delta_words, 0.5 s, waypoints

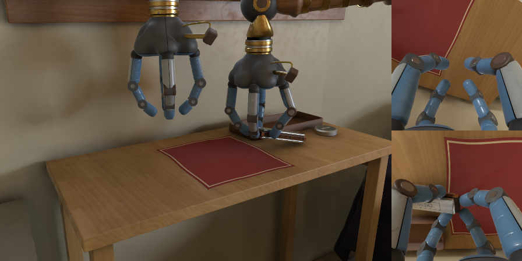R 140 244 789, 1 100 0, -95 1 30, 41, tips 0 -40 178, 19 1 173, 0 21 174, -27 1 177. L -60 166 711, 1 100 0, 15 0 -99, 44, tips 0 32 179, 32 0 179, 0 -31 179, -32 0 179. Base. Camera 1059, 0 29 96, 100 1 0

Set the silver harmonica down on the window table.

R left 84 down 12 near 24 ccw 1 tipleft 1 close 15t499510496i499500500m500499500r507493497 L left 80 down 46 near 3 tipaway 0 open 1i500500501m500500501r500500500 B500500500
